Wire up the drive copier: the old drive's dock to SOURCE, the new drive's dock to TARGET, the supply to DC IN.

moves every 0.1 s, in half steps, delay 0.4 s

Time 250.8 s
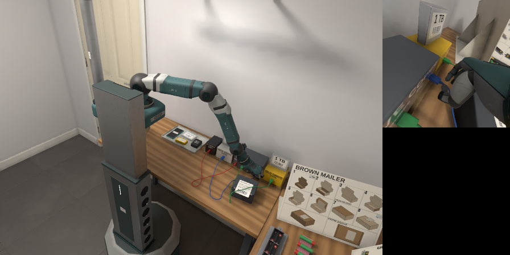C533 R609739501518595526582501442005t517533606i518562608m507543574e528615512

R506500508t500501499i500497499m500500499
R504500509502500499500t500505497i501494497m500500497
R505500511t501504498i501495498
R508500511m500500497
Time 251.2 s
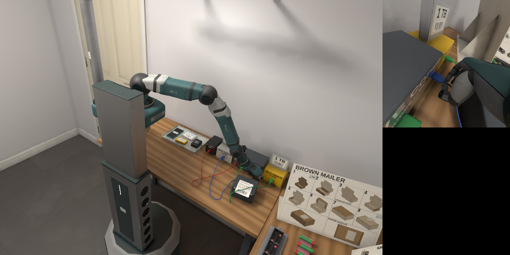C533 R610742502518595526582500442001t518536606i518559607m506543574e528619512

Rt501501500m500500497
R506498508499498498500i500498500m500500497
R502498503t501500500m500500497
R500500500497498500500
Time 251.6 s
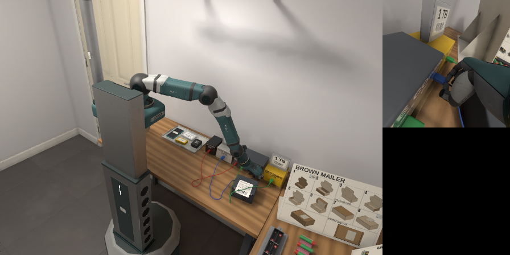C533 R610742503519594527581501442000t517538604i519557606m506543571e529619513

R496500495t501498501i500500501m500500501
R493498490497498502500t500496502i499503501m500500502
R492486489t500495502i499504501
R492472489498500501500t500496501i500504500m500500502
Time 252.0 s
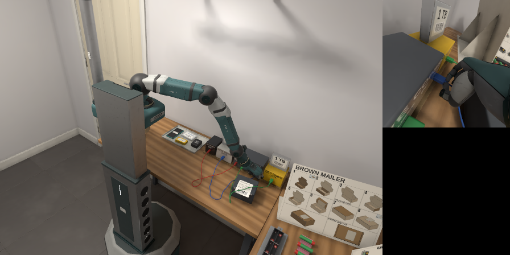C533 R610742503519594527581500442000t517538605i519557607m506543568e529619513

R495460489500502500500i500502500m500500502
R495456489m500500502
R493448490m500500504
R493444490500502500500
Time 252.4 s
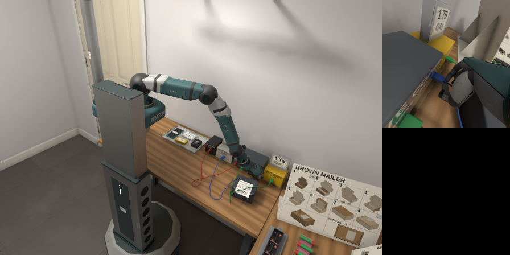C533 R609741503518595526582500443001t518535606i518559608m506543569e529617512

R495452494
R495468496
R497484500
hold
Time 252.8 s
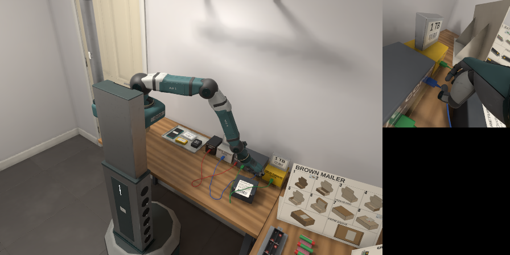C533 R608732500519595525581500442004t518533606i518561608m507543572e528608511

hold
R500500503
hold
hold
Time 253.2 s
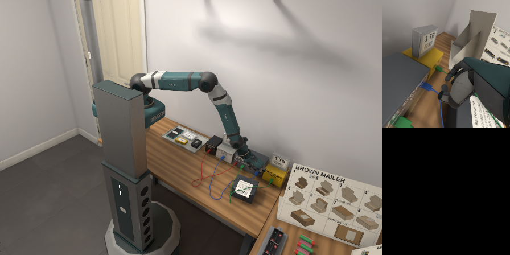C533 R607724499519595525581499441004t518533606i518561608m507543574e527601511

R495454496500500503500t500498500i500502500
R486410495498498504500t500497500i499503500
R475394513491484511500t500497500
R462412540484470519500t500497500i500502500
R459430556480458524500i500501500
R457442563480454527500t500498500i500502500
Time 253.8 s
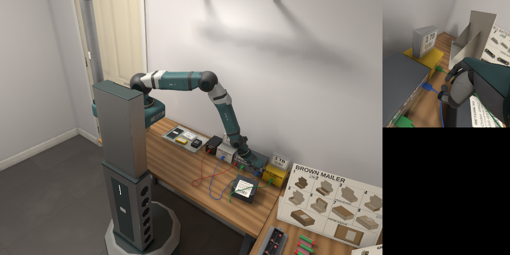C533 R607722499518595525581500441005t518532606i518562608m507543574e526598511

R456448566480450527500
R455450567482450526500
R456452569483448524500
R455452567483448524500t499498500i499501500
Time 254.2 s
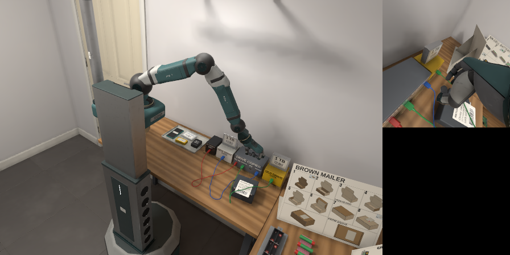C533 R600703504505598518590504456010t518529606i518565608m507543574e520579515

R456454566485448523500
R455454567486448522500i500502500
R456454566486446522500t500499500
R455456564488446521500t500498500i500502500
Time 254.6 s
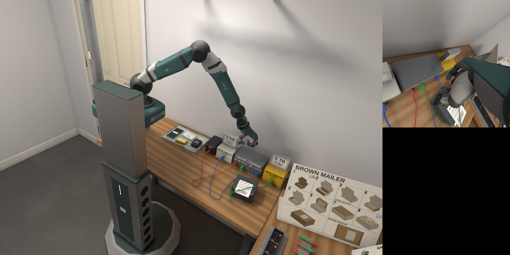C533 R590693517484599502598516488012t518528606i518566608m507543574e514568522

R454456563488446521500
R457458560490448520500
R466466549492458516500
R476478535495470511500
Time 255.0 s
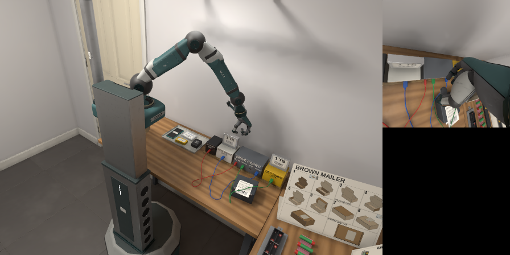C533 R580684529472595483593531521015t517526606i517568608m507543574e509560529

R488488518
R496496508500494503500
hold
hold
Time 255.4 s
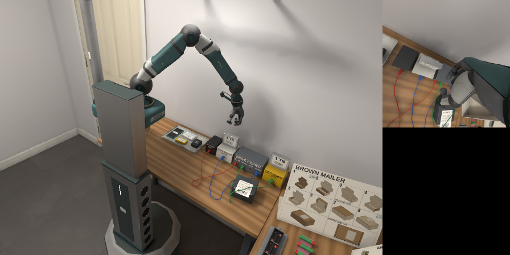C533 R572676538470590467578543546017t517524606i517569608m507543574e504555535

hold
B494500499
B483500499
B469500500
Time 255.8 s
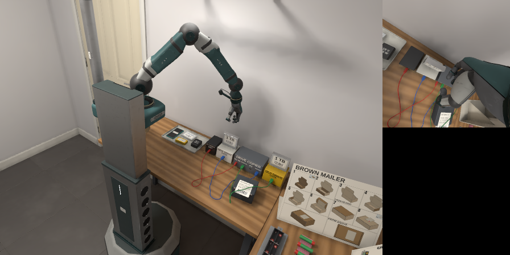C533 R570674541470588463571546553017t517524606i517569608m507543574e503554536

B457500501
R496498495 B447500500
B439500500
B434500500
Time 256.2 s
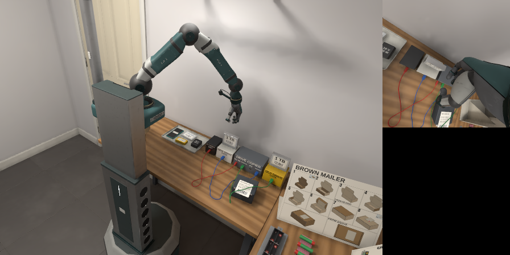C533 R570674540470588463571547552017t517524606i517569608m507543574e501555534

B432500500
B432500500
B434500500
B439500500
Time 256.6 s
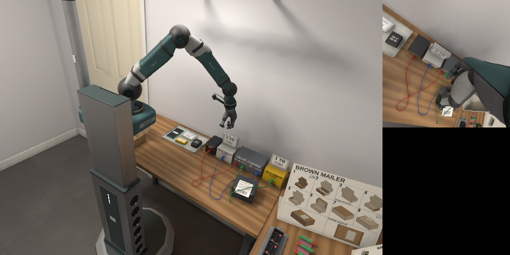C533 R558674522470588463571547552017t517524606i517569608m507543574e490555517

B448500500
B458500500
B470500500
B482500500
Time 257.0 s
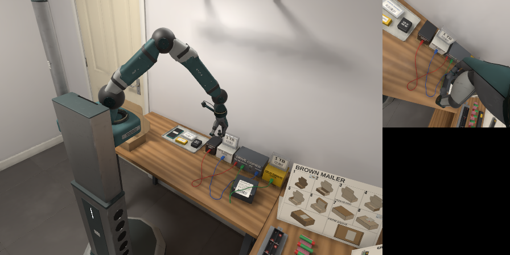C533 R542674498470588463571546553017t517524606i517569608m507543574e475555493

B494500498
B499500494
B501500487
B500500479
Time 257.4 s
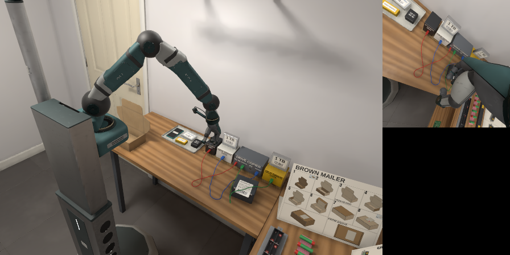C533 R533674484470588463571546553017t517524606i517569608m507543574e465555478

B500500470
R500500497 B500500463
R502500499500502500500 B501500456
B500500450
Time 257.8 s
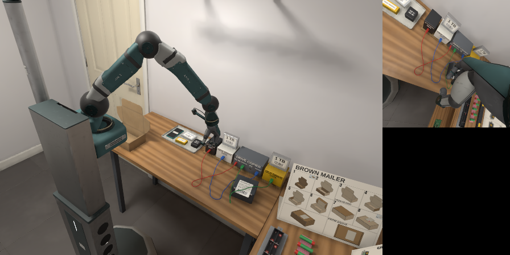C533 R532674480470588463572547551017t517524606i517569608m507543574e465555476

B500500444
R499500498 B500500438
R499500498 B500500432
B500500427
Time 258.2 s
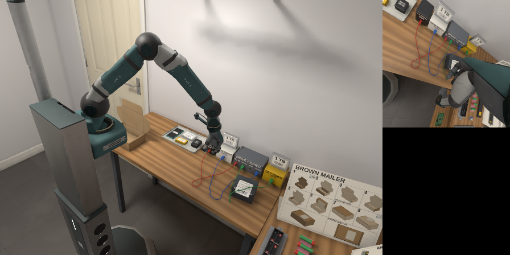C533 R533674468467588466576546545017t517524606i517569608m507543574e466555469

R499500498 B500500424
B500500420
B500500417
B500500413
